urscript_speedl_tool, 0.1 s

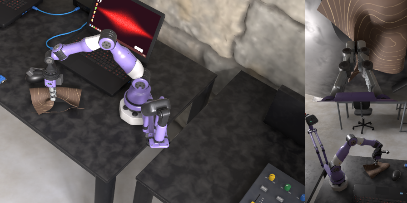R -243 1434 1315, 4 100 -7, 15 7 99, 3. Camera 2234, 9 73 68, 99 -12 0

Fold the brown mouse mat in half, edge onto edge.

speedl(in_tool([0.028, -0.008, -0.020, 0.04, 0.29, 0.42]), a=5)
rq_move(255)
